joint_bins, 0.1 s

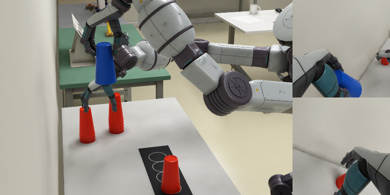R joints 127 18 -82 67 -120 73 -131, 994 9 210, 0 0 -100, 100 5 0, 102, tips 22 -4 154, 30 119 155, 5 119 155. L joints 138 33 -48 63 63 -101 13, 908 301 558, 0 0 -100, -99 14 0, 51, tips 21 -20 153, 30 -91 154, 6 -91 154. Torso joints 271. Base. Camera 657 1653 964, 7 -92 -39, -100 -7 -2

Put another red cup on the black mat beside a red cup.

128 126 129 114 130 124 119 220 128 128 128 128 128 128 128 128 128 128 128 128 128 128 128 128 77 128 128 128 128 128 128 128 128 128 128 128 128 128
